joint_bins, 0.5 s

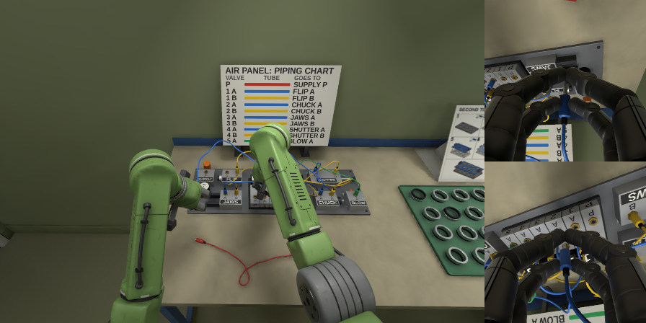R joints -17 -5 82 35 34 -124 -12, 576 -85 150, 24 -9 -97, 34 94 0, 0, tips 18 -6 146, 18 6 146, -18 11 147, -18 -12 146. L joints -6 -29 75 86 56 -136 -44, 498 131 192, 40 -12 -91, 24 97 -3, 0, tips 18 7 146, 18 -6 146, -18 -11 147, -18 11 146. Torso joints 778. Base. Head 0 46. Camera 114 0 746, 70 0 -72, 0 -100 0

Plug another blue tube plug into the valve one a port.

128 128 128 128 128 128 128 0 128 128 128 128 128 128 128 128 128 128 128 128 126 131 131 120 128 122 129 0 128 128 128 128 128 128 128 128 128 128 128 128 128 128 128 128 128 128
